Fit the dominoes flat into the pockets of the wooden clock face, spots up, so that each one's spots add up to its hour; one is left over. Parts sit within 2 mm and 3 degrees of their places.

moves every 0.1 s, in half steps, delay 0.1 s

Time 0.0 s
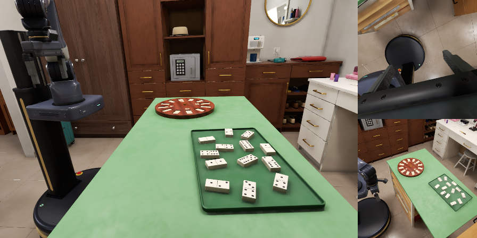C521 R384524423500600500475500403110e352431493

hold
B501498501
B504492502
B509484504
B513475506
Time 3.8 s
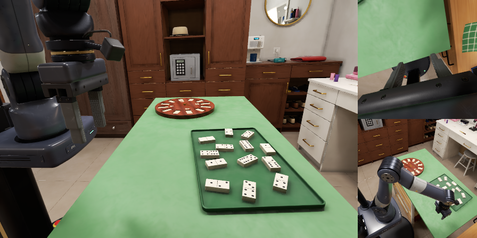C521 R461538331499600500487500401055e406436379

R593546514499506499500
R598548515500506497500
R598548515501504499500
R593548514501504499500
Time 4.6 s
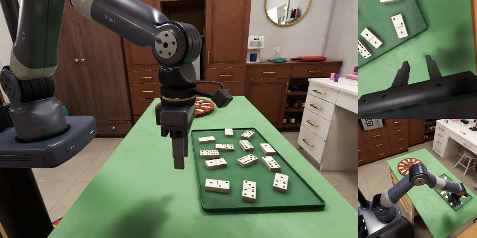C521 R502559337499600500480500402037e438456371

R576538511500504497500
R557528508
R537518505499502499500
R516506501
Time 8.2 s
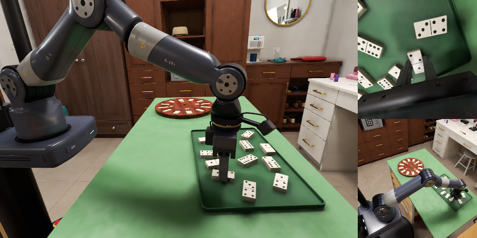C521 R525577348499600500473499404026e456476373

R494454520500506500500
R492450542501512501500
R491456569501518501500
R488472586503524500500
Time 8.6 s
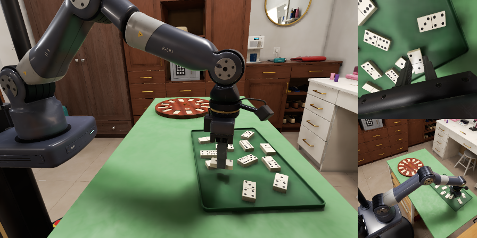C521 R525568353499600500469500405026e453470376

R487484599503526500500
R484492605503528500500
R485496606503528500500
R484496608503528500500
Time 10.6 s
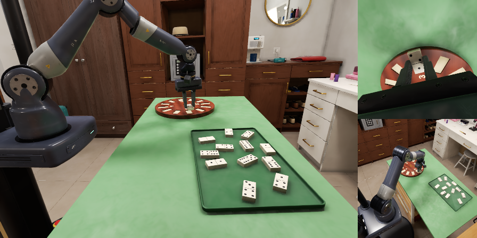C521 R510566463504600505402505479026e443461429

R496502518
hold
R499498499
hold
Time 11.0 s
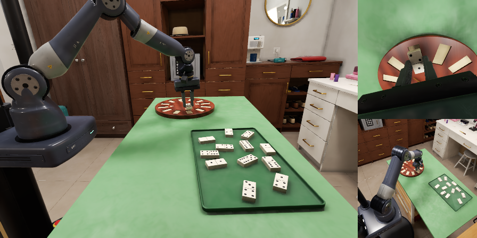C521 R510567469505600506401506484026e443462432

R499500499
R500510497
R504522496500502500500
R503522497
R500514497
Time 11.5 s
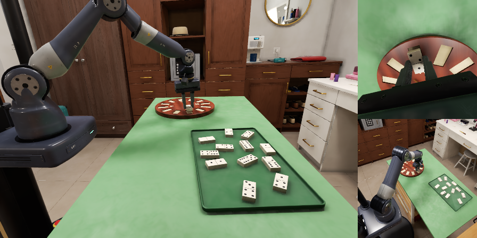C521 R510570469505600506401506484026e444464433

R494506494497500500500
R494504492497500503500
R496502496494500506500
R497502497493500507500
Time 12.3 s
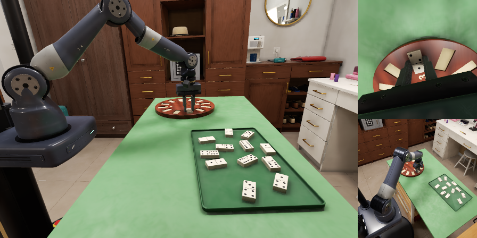C521 R510573468500600500401500484026e447468435

hold
hold
R499500499500500500514
R499500499500500500509
hold
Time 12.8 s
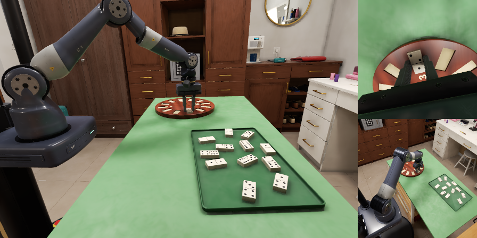C521 R510573468500600500401500484033e447468435

hold
R499490499
R499480499
R503472489
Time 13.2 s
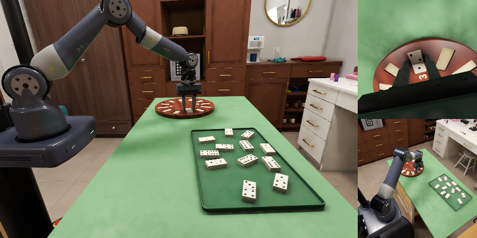C521 R510572468500600500401500484035e447468435

R511470469499502499500
R524472445496502499500
R535480422493502499500
R543488408493502499505
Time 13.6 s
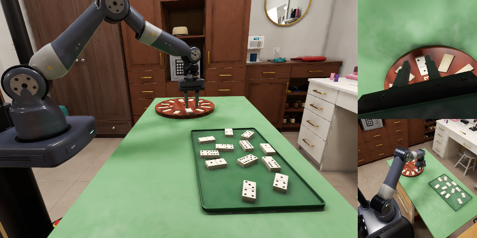C521 R514567460500600498401500485035e447465431

R547494398492502500500
R549496394490504499500
R549498394490504499497
R547498395491502497500
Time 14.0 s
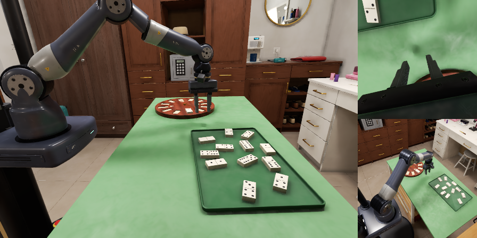C521 R525566438501600492401500488040e451467422

R549500396491502497500
R549498394490504499500
R549498394490504499500
R547500395490502499500
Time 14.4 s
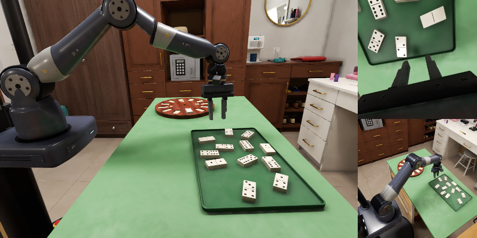C521 R536566416501599485400500490037e457473413

R547506395493502499500
R546512402493502499500
R543516411491502497500
R533516426493502499500
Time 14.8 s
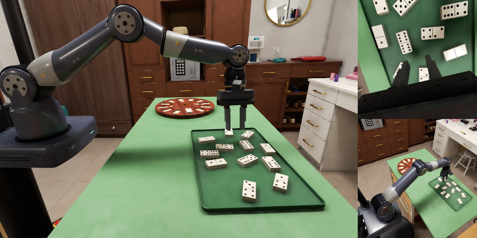C521 R547568394501598480400500492037e464483404

R524512445496502499500
R513506470496500499500
R504500487
hold
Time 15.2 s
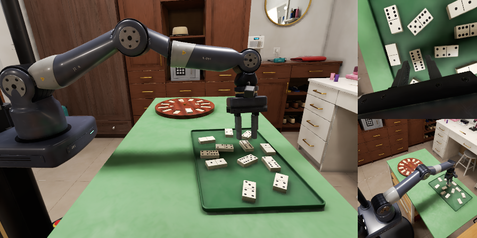C521 R551570384502597476400500492037e468492399

hold
hold
R500510500
R501522499
R500526500
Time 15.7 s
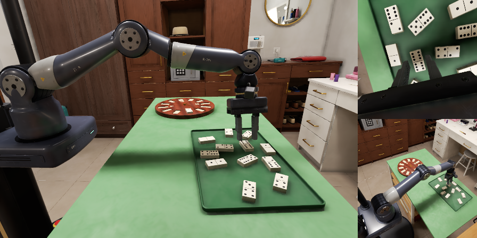C521 R552572384502597476400500492037e468493399

R500520500
R500514500
R499508499
hold
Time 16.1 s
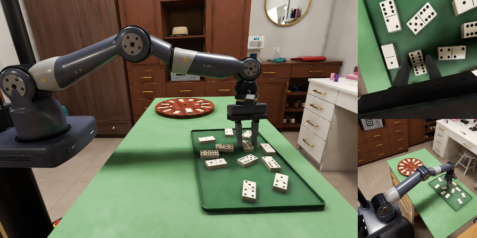C521 R552577384502597476400500492037e469496399

hold
hold
R497498500500500500483
hold
hold
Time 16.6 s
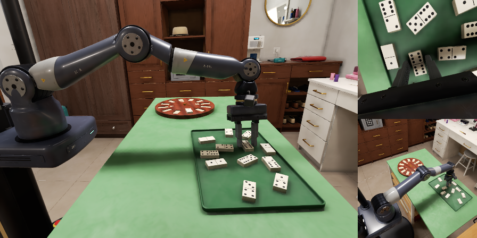C521 R552577384502597476400500492032e469496399

hold
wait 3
R499498499500500500490
hold
hold
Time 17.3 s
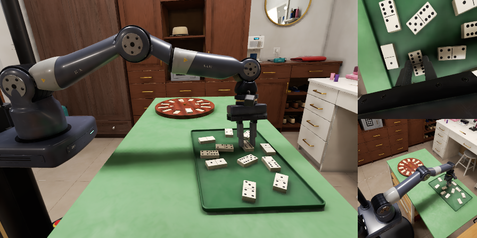C521 R552577384502597476400500492026e469496399

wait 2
R497484500
R497468503
R496454518500494500500
R493452535500484500500
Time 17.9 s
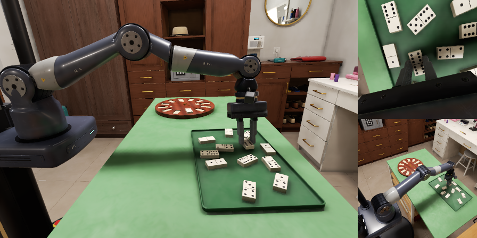C521 R552573384502597476400500492026e468495399

R489460559500476500500
R486472576500470497500
R485484589500464497500
R485490592501462499500
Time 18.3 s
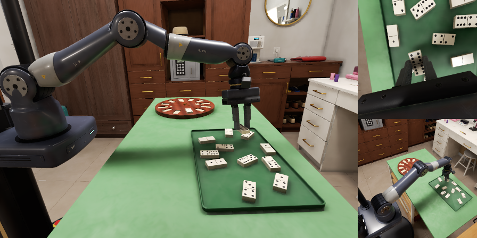C521 R550565399508597476404501473026e463482407

R486496593501462499500
R485498592500462497500
R485498592500462497500
R485496592501462499500
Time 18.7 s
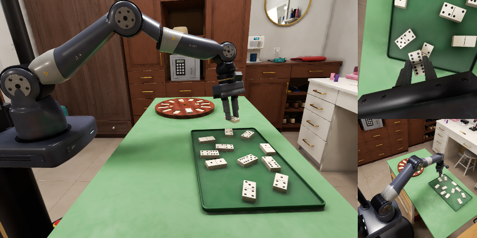C521 R547564419515597479416502446026e459477417

R484498593501462499500
R485498592500464497500
R485498592501462499500
R485496592501462499500
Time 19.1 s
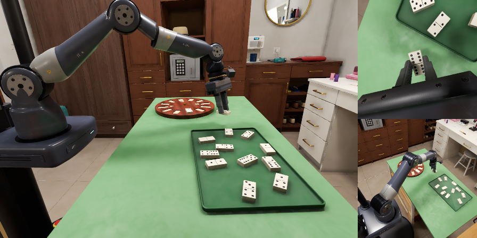C521 R544564437521596484432503427026e457475423

R485496592501462499500
R486498593501462499500
R486498593501462499500
R485498592503462497500
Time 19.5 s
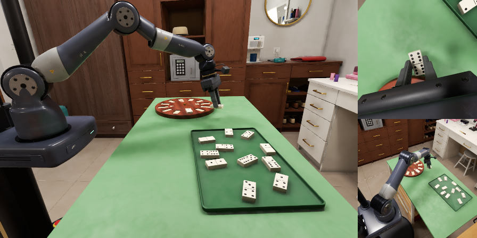C521 R541564458525596491456504411026e454476431

R484496593503460497500
R485498592501462499500
R486502593501462499500
R486506591503462497500
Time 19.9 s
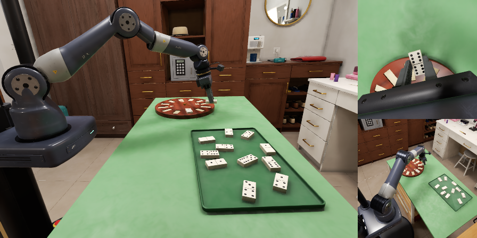C521 R538564478528596500483505402026e452479439

R485508584503466497500
R486512576503468500500
R490510555503476500500
R493506535501484499500
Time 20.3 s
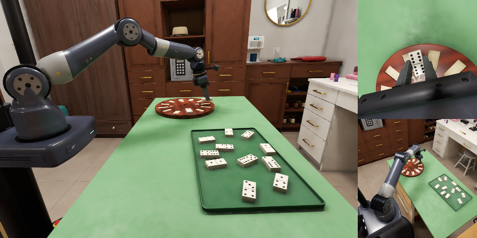C521 R536566497528596508509506401026e451486447

R496500516
R499498504
hold
hold
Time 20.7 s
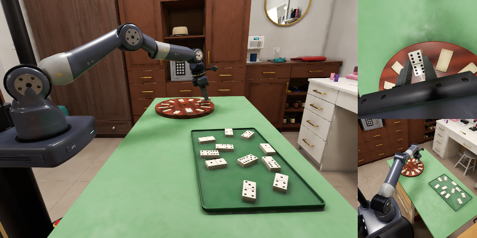C521 R535568502528596511516506402026e451489449

hold
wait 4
R497508497
R497518497
R497520497
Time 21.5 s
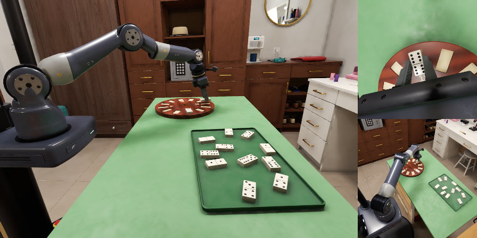C521 R535569502527596511516506401026e452489449

R497514497499500501500
R496506496497500500500
R494500494496500501500
R496500496494500503500
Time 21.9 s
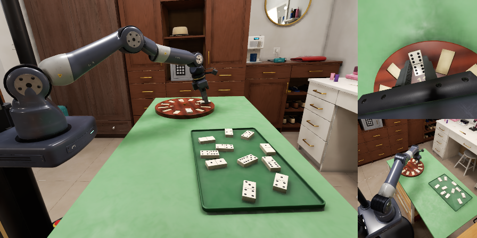C521 R535572501527596509516505401026e452491449

R497502497490500504500
R497504497492500503500
R499504499494500503500
hold
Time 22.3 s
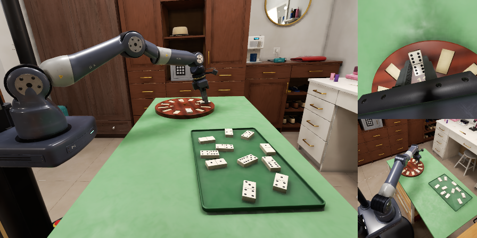C521 R535573501525597504516500401026e453497451

hold
hold
R499498499500500500514
R497498497500500500509
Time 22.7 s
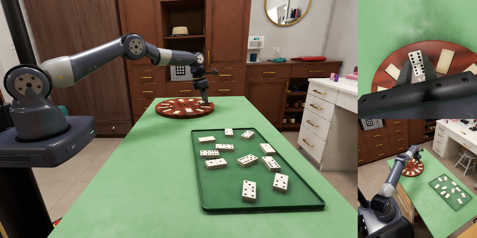C521 R535573501524597503516499401026e453497451

hold
hold
R499492499
R499482499
